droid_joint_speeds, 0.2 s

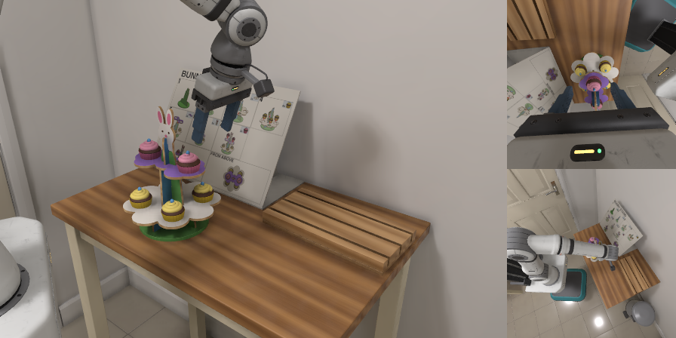R joints -7 16 109 22 63 -120, 497 128 256, -14 32 -94, -90 -43 -1, 72. Torso joints 505. Base. Camera 210 -640 553, 40 81 -42, 90 -44 0

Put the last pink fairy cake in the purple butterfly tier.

done
